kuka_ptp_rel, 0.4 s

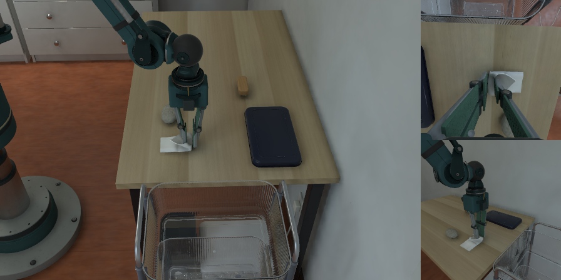R joints -29 43 145 0 90 73, 746 396 41, 0 0 -100, -70 -72 0, 18. Torso joints 153. Camera 1450 -285 940, -49 54 -68, 74 68 1

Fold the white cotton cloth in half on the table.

PTP_REL {A1 -0.01, A2 -2.37, A3 -2.35, A4 -0.04, A5 0.01, A6 -17.49}
